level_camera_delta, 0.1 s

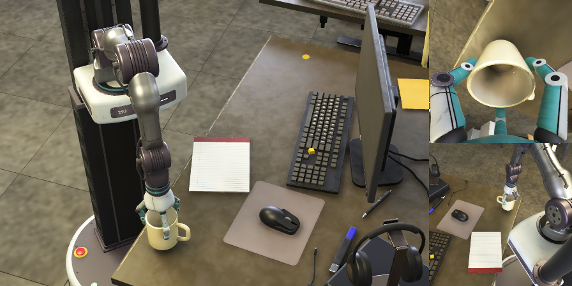R -157 1270 1122, 0 100 0, 98 0 -21, 73, tips 0 -43 123, 38 22 123, -37 21 123. Camera 1350, -1 67 75, 100 2 0

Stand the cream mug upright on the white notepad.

R499486500500500500485t500523495i470482491m531483490
